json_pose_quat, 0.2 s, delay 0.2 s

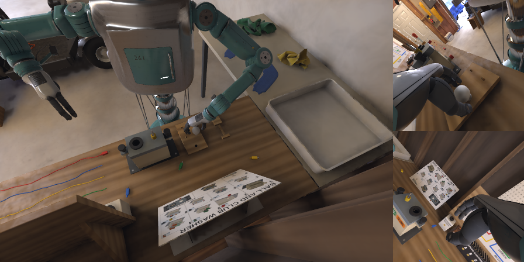R 420 -241 373, 17 12 -98, 80 56 21, 46, tips 15 16 124, 24 77 125, 7 78 126. L 328 188 58, 0 0 -100, -17 99 0, 58, tips 15 -10 124, 24 -84 125, 6 -83 125. Base. Camera 816 161 863, -51 3 -86, 6 100 0
{"right": {"position": [0.420, -0.241, 0.373], "rotation": [0.049, 0.460, 0.882, 0.092], "gripper": 0.046, "thumb": [0.015, 0.016, 0.124], "index": [0.024, 0.077, 0.125], "middle": [0.007, 0.078, 0.126]}, "left": {"position": [0.328, 0.188, 0.058], "rotation": [0.001, 0.086, -0.996, 0.000], "gripper": 0.058, "thumb": [0.015, -0.010, 0.124], "index": [0.024, -0.084, 0.125], "middle": [0.006, -0.083, 0.125]}, "base": [0.000, 0.000, 0.000]}

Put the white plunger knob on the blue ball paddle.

{"right": {"gripper": 0.047, "index": [0.024, 0.078, 0.125], "middle": [0.007, 0.078, 0.125]}, "left": {"position": [0.328, 0.188, 0.057], "rotation": [-0.001, 0.087, -0.996, -0.001], "gripper": 0.045, "thumb": [0.015, -0.019, 0.124], "index": [0.024, -0.076, 0.125], "middle": [0.006, -0.075, 0.125]}}
